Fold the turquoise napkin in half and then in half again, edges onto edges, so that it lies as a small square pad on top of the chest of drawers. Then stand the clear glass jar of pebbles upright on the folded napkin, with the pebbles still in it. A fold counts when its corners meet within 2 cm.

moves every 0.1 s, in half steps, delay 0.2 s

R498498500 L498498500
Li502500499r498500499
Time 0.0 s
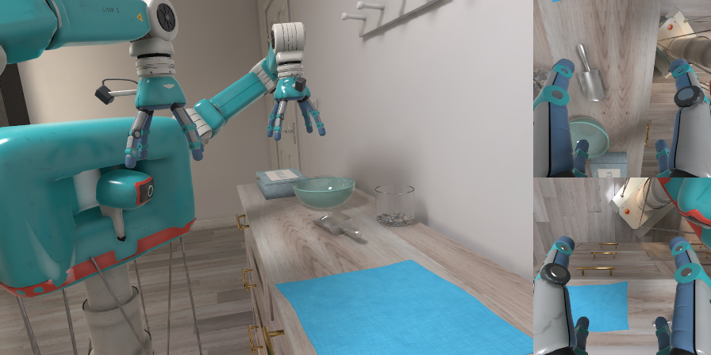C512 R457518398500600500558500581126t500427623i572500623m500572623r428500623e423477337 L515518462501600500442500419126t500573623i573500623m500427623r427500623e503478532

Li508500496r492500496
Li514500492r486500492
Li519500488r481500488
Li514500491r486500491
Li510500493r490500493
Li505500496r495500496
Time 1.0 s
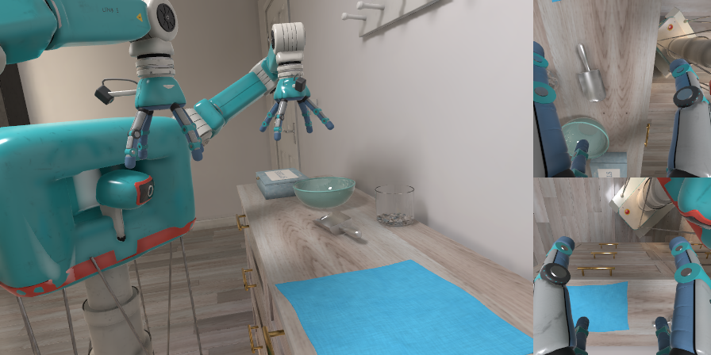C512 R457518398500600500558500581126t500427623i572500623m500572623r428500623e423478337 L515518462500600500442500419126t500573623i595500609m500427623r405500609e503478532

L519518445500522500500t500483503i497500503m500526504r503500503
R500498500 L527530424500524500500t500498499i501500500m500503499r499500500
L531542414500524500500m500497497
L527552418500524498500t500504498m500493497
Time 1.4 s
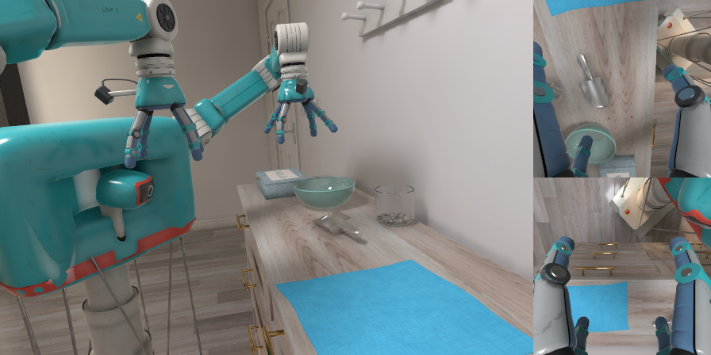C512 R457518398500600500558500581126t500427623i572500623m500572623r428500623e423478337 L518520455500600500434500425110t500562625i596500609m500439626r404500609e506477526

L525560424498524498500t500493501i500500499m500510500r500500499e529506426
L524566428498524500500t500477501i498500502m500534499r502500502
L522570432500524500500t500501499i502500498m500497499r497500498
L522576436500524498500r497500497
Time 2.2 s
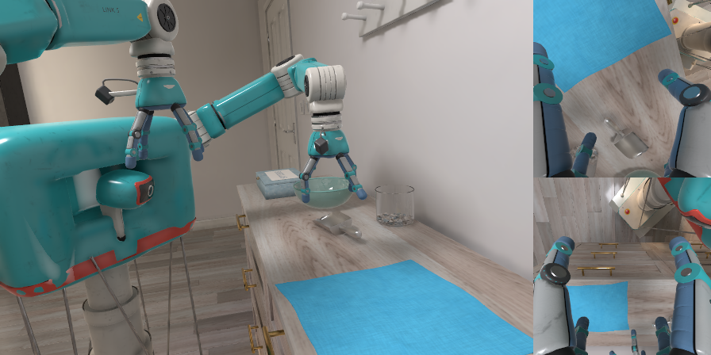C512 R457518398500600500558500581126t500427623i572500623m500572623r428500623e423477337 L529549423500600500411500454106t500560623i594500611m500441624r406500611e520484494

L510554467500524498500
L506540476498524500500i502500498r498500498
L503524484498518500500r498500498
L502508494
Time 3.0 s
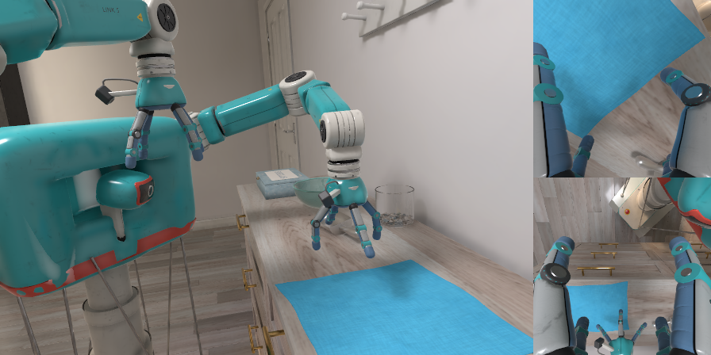C512 R457518398500600500558500581126t500427623i572500623m500572623r428500623e423478337 L533567411500600500402500478110t500562623i593500611m500438623r408500613e523495480

L504526500i502500498
L506544502
L510556501i502500498
L508556501i502500498
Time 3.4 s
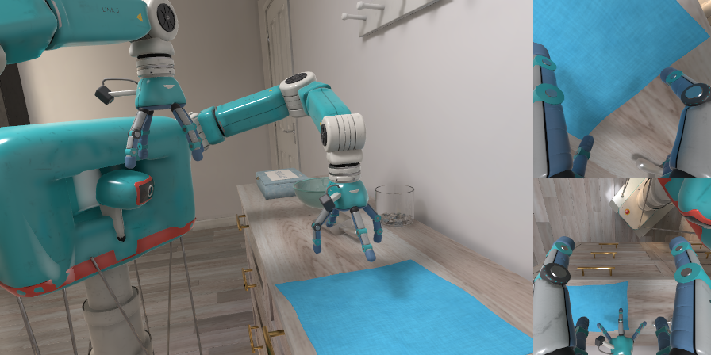C512 R457518398500600500558500581126t500427623i572500623m500572623r428500623e423478337 L534570411500600500402500478110t500562623i592500612m500438623r408500612e523496480

L504548502i502500498
L502534502i502500498
L500522502
L498510500
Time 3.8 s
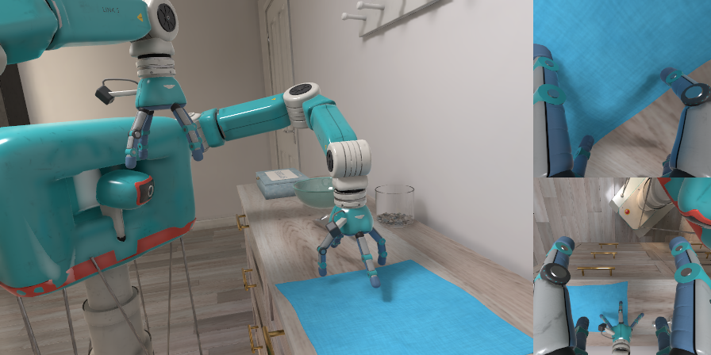C512 R457518398500600500558500581126t500427623i572500623m500572623r428500623e423478337 L536582411500600500402500478110t500562623i591500613m500438623r408500612e524503478

Li504500497
hold
Li504500496
Li503500497
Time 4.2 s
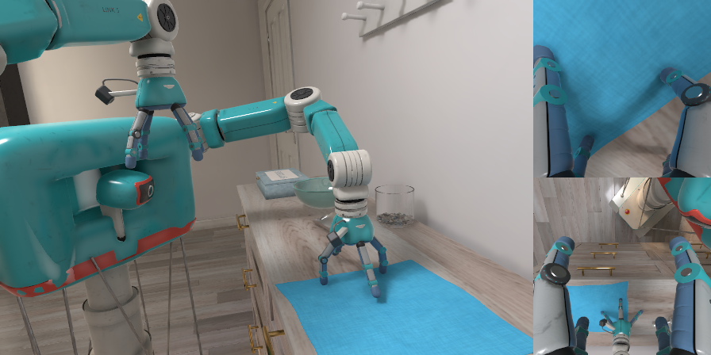C512 R457518398500600500558500581126t500427623i572500623m500572623r428500623e423478337 L536586411500600500402500478110t500562623i590500614m500438623r408500612e525505477

Li503500497
Li502500498
L498494502i502500498
hold
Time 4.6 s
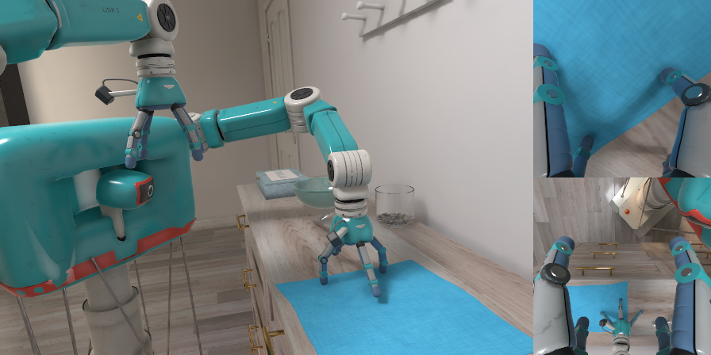C512 R457518398500600500558500581126t500427623i572500623m500572623r428500623e423478337 L536586411500600500402500478110t500562623i592500612m500438623r408500612e525505477

hold
hold
hold
L498500502
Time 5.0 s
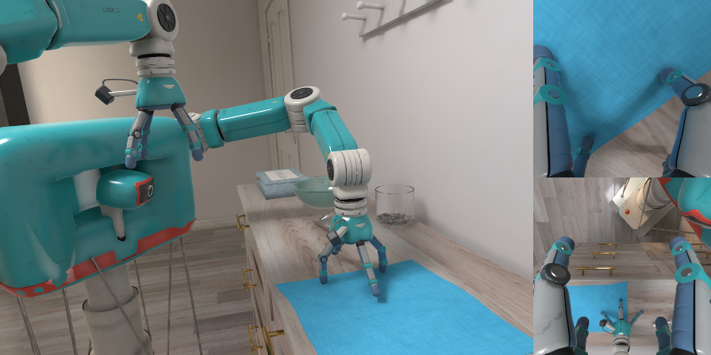C512 R457518398500600500558500581126t500427623i572500623m500572623r428500623e423478337 L536585411500600500402500478110t500562623i590500614m500438623r408500612e525505478

L498502502
L498504500
L498504500
L500504502
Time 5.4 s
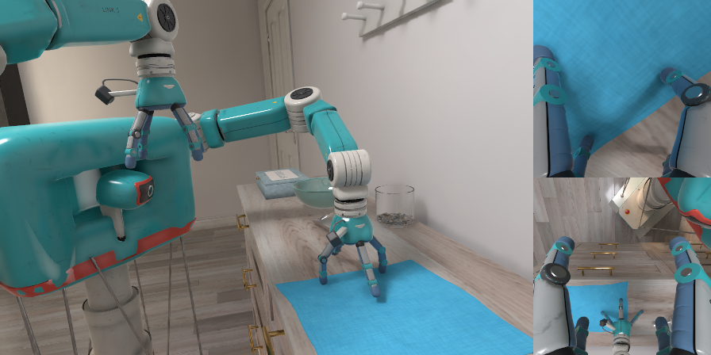C512 R457518398500600500558500581126t500427623i572500623m500572623r428500623e423478337 L536586411500600500402500478110t500562623i590500614m500438623r408500612e525505478

L500504502
hold
Lt500500501
hold
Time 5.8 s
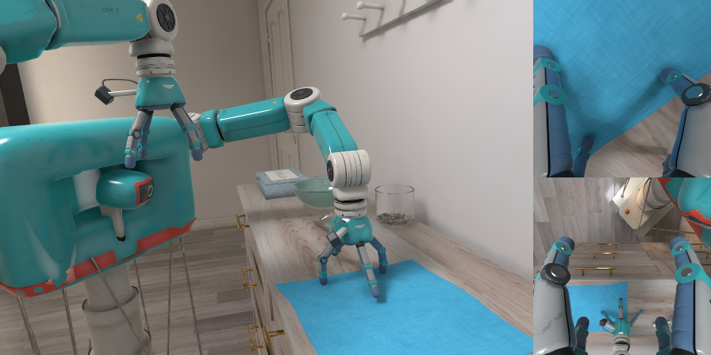C512 R457518398500600500558500581126t500427623i572500623m500572623r428500623e423478337 L536586411500600499402500478110t500562623i590500614m500438623r408500612e525505478

Lm500501501
L497504508
L495504520
L494504536
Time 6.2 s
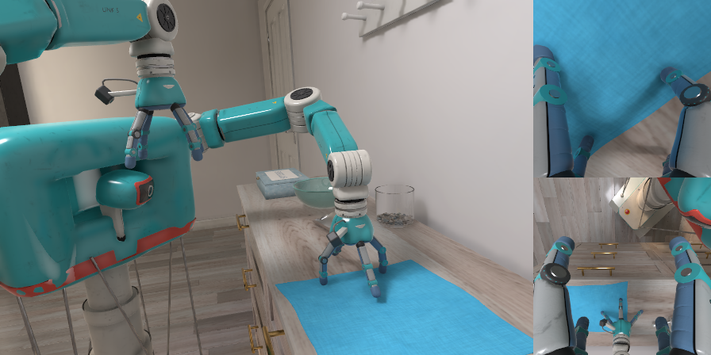C512 R457518398500600500558500581126t500427623i572500623m500572623r428500623e423478337 L536586411500600499402500478110t500562623i590500614m500438623r408500612e525505478

L491504553502500500500
L488504561t500499500
L488504561
L490504561
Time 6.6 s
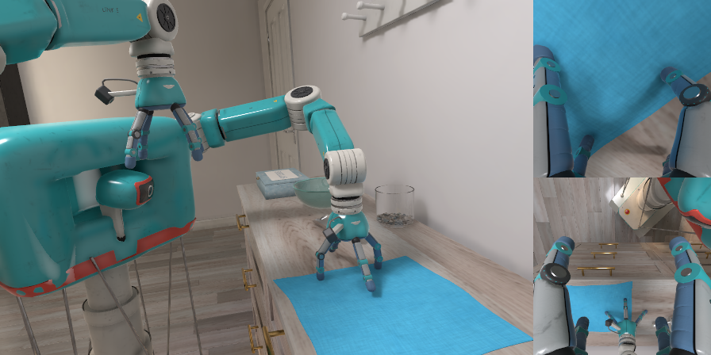C512 R457518398500600501558500581126t500427623i572500623m500572623r428500623e423478337 L535586417500600499402500478110t500562623i590500614m500439624r408500612e525504484

L490504559t500499500
L489504553
L491504541m500500499
L494504526
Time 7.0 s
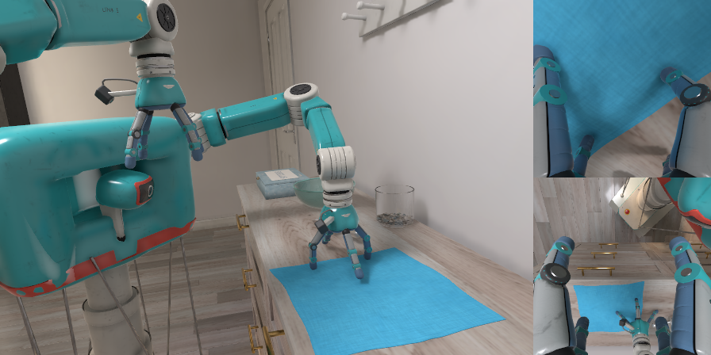C512 R457518398500600501558500581126t500427623i572500623m500572623r428500623e423478337 L533586429500600499402500478110t500562623i590500614m500438624r408500612e525502495

hold
hold
hold
Ri502500499r498500499 Lm500500501
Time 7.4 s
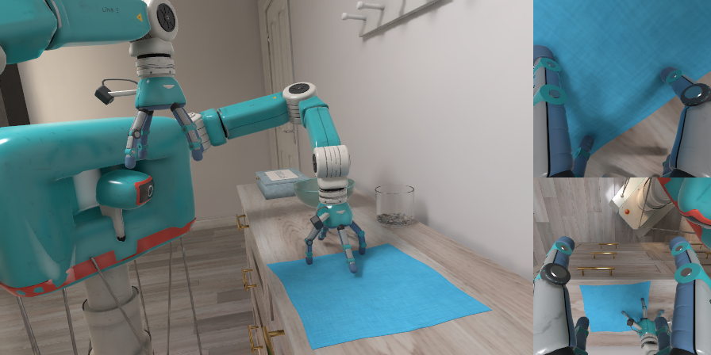C512 R457518398500600501558500581126t500427623i572500623m500572623r428500623e423478337 L532586435500600499402500478110t500562623i590500614m500438623r408500612e524501500

Ri509500496r491500496
Ri512500494r488500494
Ri520500487r480500487
Lt500498500
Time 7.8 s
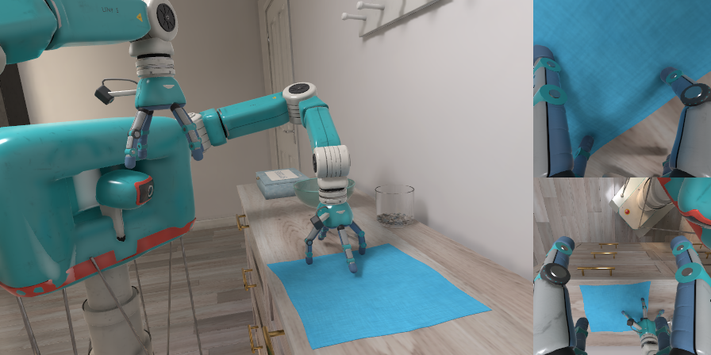C512 R457518398500600500558500581126t500427623i575500622m500572623r425500622e423478337 L532586435500600500402500478110t500562623i590500614m500438623r408500612e524501500

Ri511500492r489500492
hold
Ri502500498r498500498
Rt500501500m500499500
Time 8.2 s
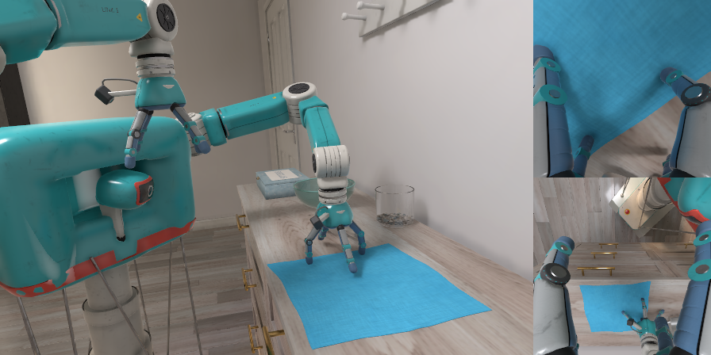C512 R457518398500600500558500581126t500427623i594500610m500572623r406500610e423478337 L532586435500600500402500478110t500562623i590500614m500438623r408500612e524501500

R508500501500494498500t500509500m500491500 L500496504500490500500
R520504503500486496500t500512500i502500498m500488500r498500498 L500484504500476500500t500499501
R536512504498482496500t500511500m500489500 L500468500500466500500
R548518501498480496500t500508499m500490499 L502452498500462500500i506500495
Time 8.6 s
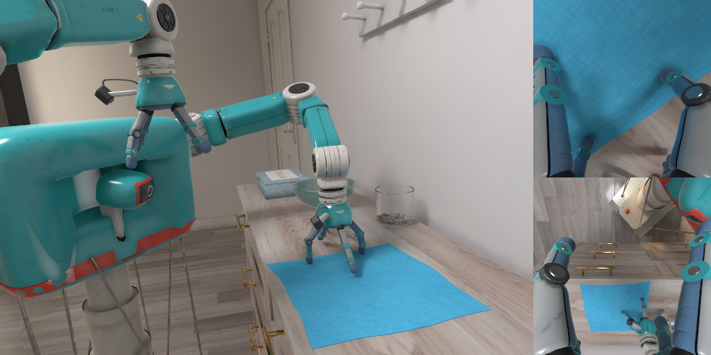C512 R458518398500600500557499582126t500430624i593500611m500569624r407500611e423478337 L532586435500600500403500475109t500561623i590500614m500438623r408500612e524501500

R554524501500480494500t500506500m500490500 L508446496500462500500t500492500m500508500
R554530503500480494500t500505500m500489500 L519450491500462500500t500489500m500511500
R552534503498480494500t500506500m500488500 L529460484500462500500i503500497m500511500
R550538503498480494500t500507500m500489500 L537472480500462500500t500494500m500511500
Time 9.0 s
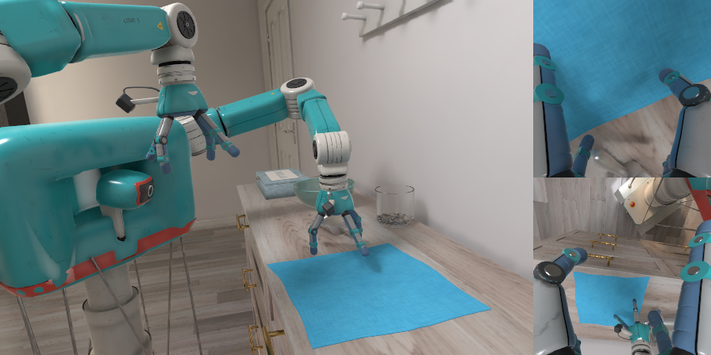C512 R468522398504600500544498590098t500443623i593500611m500555623r407500611e428482340 L533577434500600500413500450105t500559624i593500611m500440624r408500612e523497501

R546540501500480494500t500508500m500495500 L541478477500464500500m500511500e502496472
R544544501500480494500t500508500m500495500 L545482477500464500500t500496500m500510500e502496468
R542546501500480494500t500507500m500496500 L545486477500464498500t500494500m500505500
R540548503500480494500t500507500 L545488477500462498500t500492500m500504500
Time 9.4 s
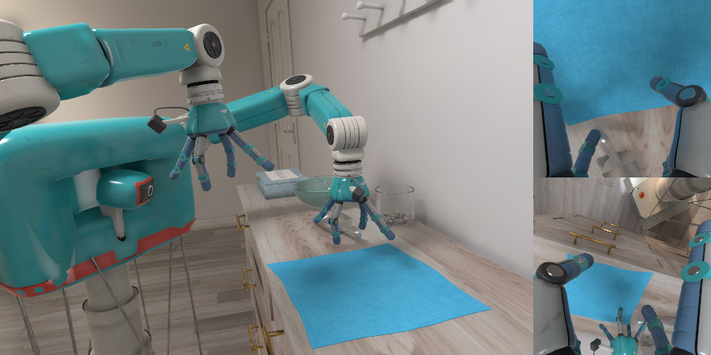C512 R480531399507600500530498595078t500451623i593500611m500543623r407500611e433488343 L541571430500600500431500427081t500549624i594500611m500454623r408500612e523495497

R538548502498482494500t500507499i502500498m500484497r498500498 L545486477500462500500t500502499m500504499
R536548502498480494500t500503500i503500497m500499500r497500497 L545486477500462500500t500493498i501500499m500517496r497500498
R534550502500480494500 L545486477500464498500t500499500i503500497m500501500r496500496
R534550502500480494500t500499500 L543486477500464498500t500488498i502500498m500510498r498500498
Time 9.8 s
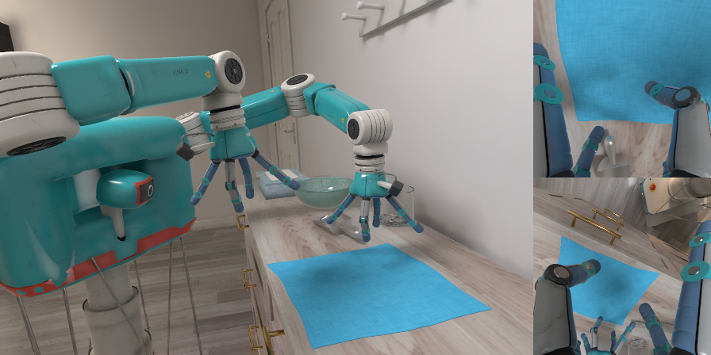C512 R489542399511599500515498599063t500461623i593500611m500537623r407500611e436496345 L551568425500600500455500411069t500543624i593500611m500460623r408500612e524496490

R532552502500480494500e511526511 L543486477500464498500t500499500m500492501r498500498
R530554502498482496500e509530511 L545486477500464500500i502500498
R528550500498480494500e509532509 L541486479500462500500t500504501i502500498
R524542500500480494500 L535488482500462498500i502500498r499500499
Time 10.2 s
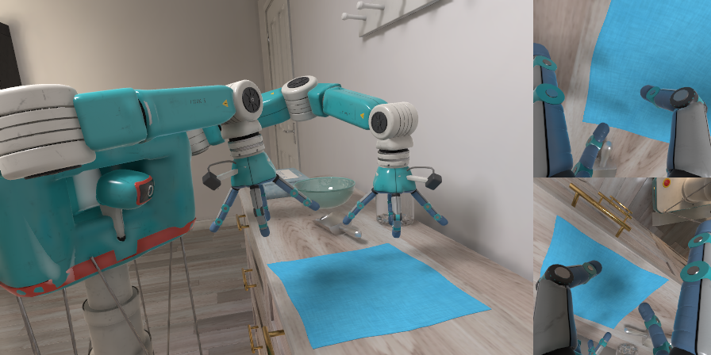C512 R497554399515599502500498600064t500461623i593500611m500538623r407500611e439503347 L561566419500600500481500402053t500535622i592500612m500469622r405500610e524498480

R518532501500480494500 L527488486500464498500i502500498
R514524501500480494500 L521490489500464498500
R508516501500486496500 L514494493500472498500
hold
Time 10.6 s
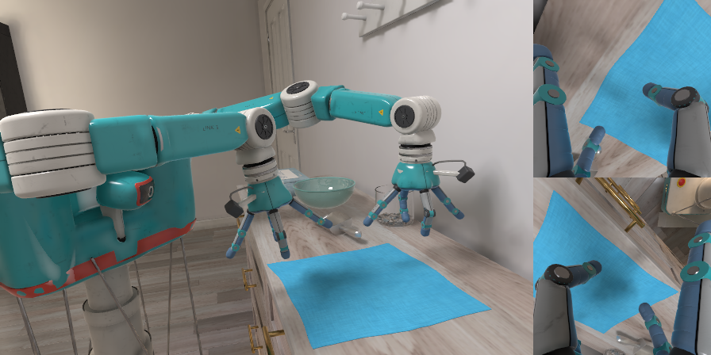C512 R503564399518598504484499599064t500461623i593500611m500539623r407500611e440509349 L569564415500600500510500400065t500539623i591500613m500461623r404500609e522502470

L500496500500498500500i504500497
L498496502
hold
Li503500497
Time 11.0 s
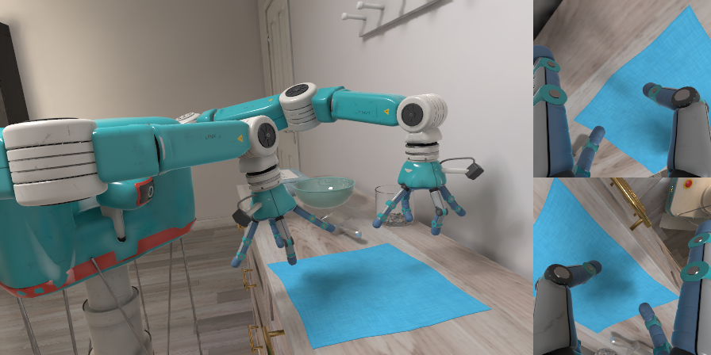C512 R504566399519598505478500598064t500461623i593500611m500539623r407500611e440511349 L572563414500600500522500403065t500539623i590500614m500461623r404500608e522503467

Li503500497
R498494502 Li503500497
hold
hold
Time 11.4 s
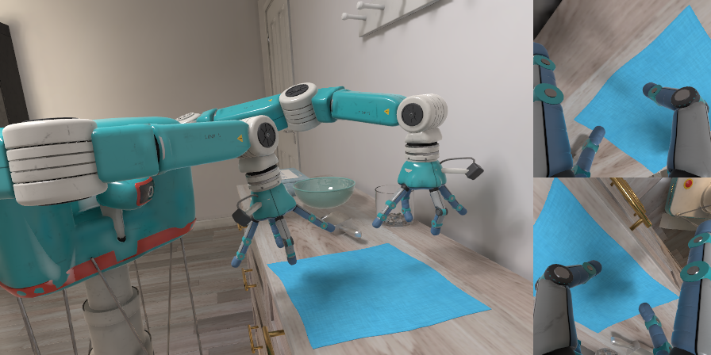C512 R504566399519598505478500598064t500461623i593500611m500539623r407500611e440511349 L571563414500600500522500402065t500539623i593500611m500461623r404500608e522503467

R498500502
R504516502
R510536501
R514552501
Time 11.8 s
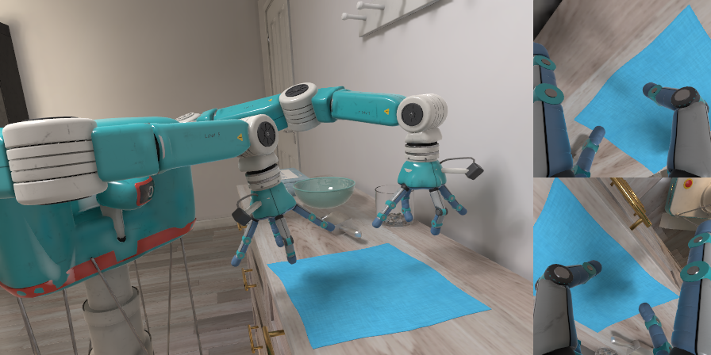C512 R504566399519598505478500598064t500461623i593500611m500539623r407500611e440511349 L571563414500600500522500402065t500539623i593500611m500461623r404500608e522503467

R514560503
R512554503
R506544504
R502530502
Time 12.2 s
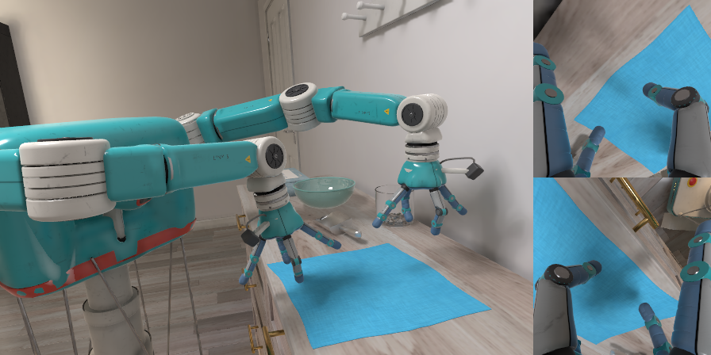C512 R507577399519598505478500598064t500461623i593500611m500539623r407500611e441517352 L571563414500600500522500402065t500539623i593500611m500461623r404500608e522503467

R500518500
hold
R498500500
hold
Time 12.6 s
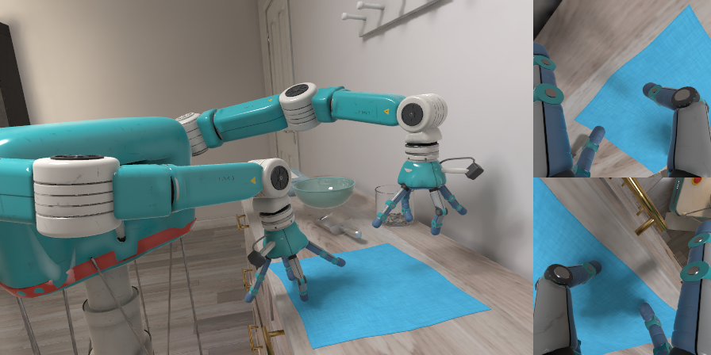C512 R508585399519598505478500598064t500461623i593500611m500539623r407500611e442522354 L571563414500600500522500402065t500539623i593500611m500461623r404500608e522503467

hold
hold
R500500502
R500502502
R500504502
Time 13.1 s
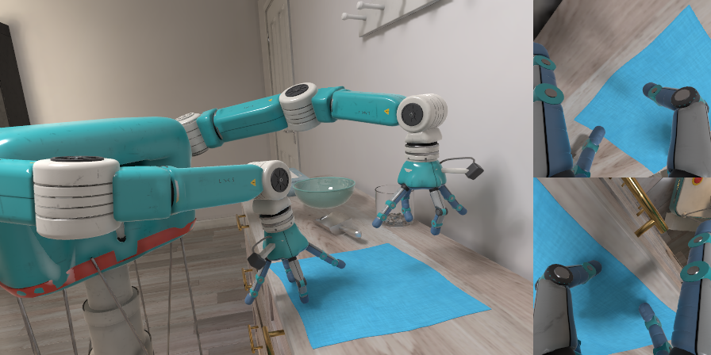C512 R508585399519598505478500598064t500461623i593500611m500539623r407500611e442522354 L571563414500600500522500402065t500539623i593500611m500461623r404500608e522503467

R500506500
R500506502
R500504502
Rm500501500
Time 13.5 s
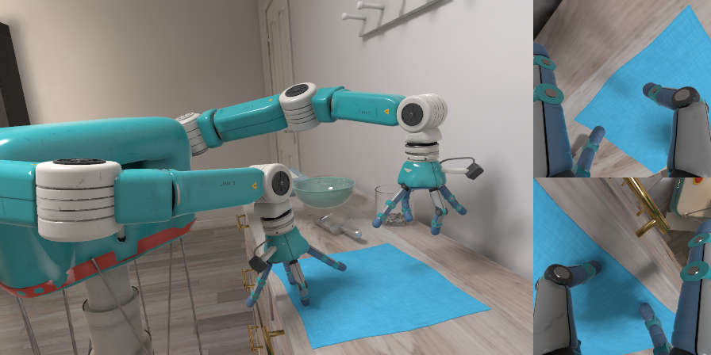C512 R509587399519598505478500598064t500461623i593500611m500539623r407500611e442523354 L571563414500600500522500402065t500539623i593500611m500461623r404500608e522503467

R500504500
hold
Rm500502501
Rt500503501m500497501
Rt500511501m500489501
Rt500512500
Rt500513500m500488500
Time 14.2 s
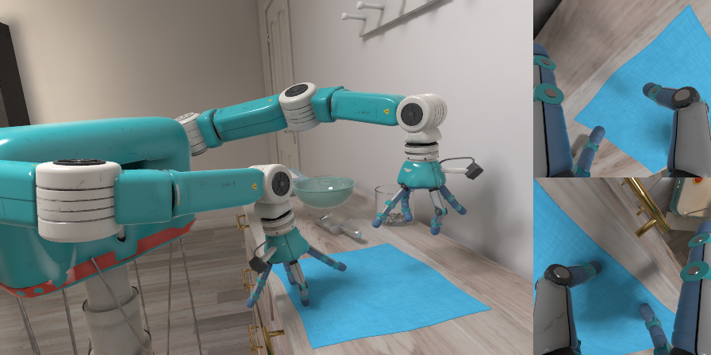C512 R509587400519598505478499598064t500461623i593500611m500538623r407500611e442523354 L571563414500600500522500402065t500539623i593500611m500461623r404500608e522503467

R498508500t500512500m500487500
Rt500506500m500489500
R498506500t500506500m500494500
Rt500504499i503500497m500496499r497500497
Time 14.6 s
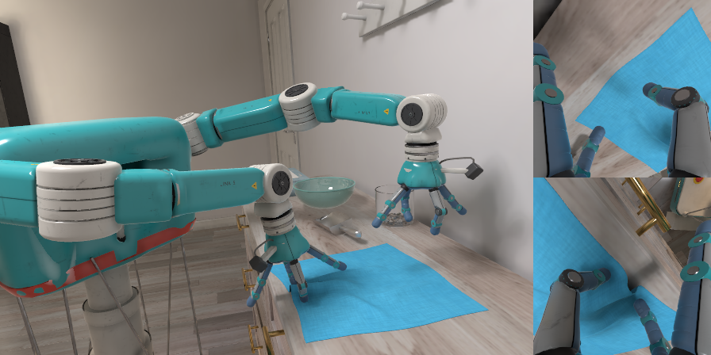C512 R509587400520598505478500598040t500475624i593500611m500528623r407500611e442523354 L571563414500600500522500402065t500539623i593500611m500461623r404500608e522503467

Rt500510496i502500499m500489495r498500499
Rt500514494i499500501m500482492r501500501
Rt500513494i496500503m500483492r504500503
Rt500508496i494500504r506500504
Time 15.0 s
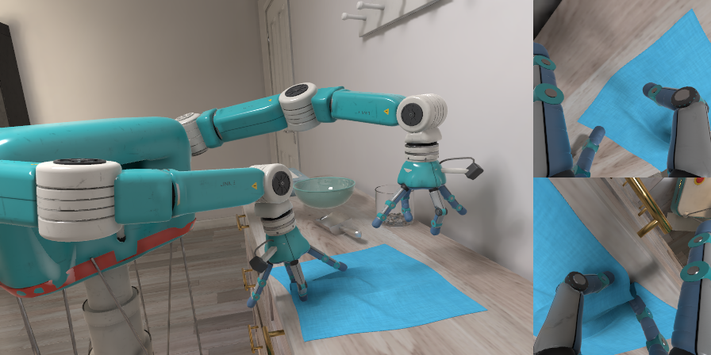C512 R509587399520598504478500598025t500481623i593500611m500519622r407500611e442523354 L571563414500600500522500402065t500539623i593500611m500461623r404500608e522503467

R498498502t500503500i495500504m500496499r505500504
R498500502t500498502i494500504m500503503r506500504
R500504502t500498503i494500504m500504504r506500504
R500506502t500500502i496500503m500501502r504500503
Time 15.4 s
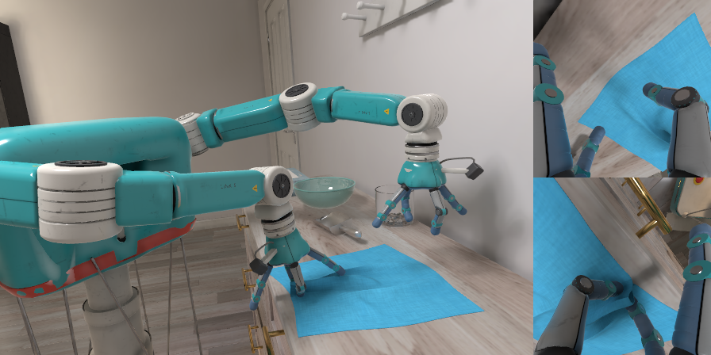C512 R509588399519598505478500598000t500492618i588500615m500506616r412500615e442524355 L571563414500600500522500402065t500539623i593500611m500461623r404500608e522503467

Rt500502501i496500502m500497499r504500502
Rt500503500i498500501m500494498r502500501
Rt500504499i499500500m500492496r501500500
Rt500505498i498500501m500490495r502500501
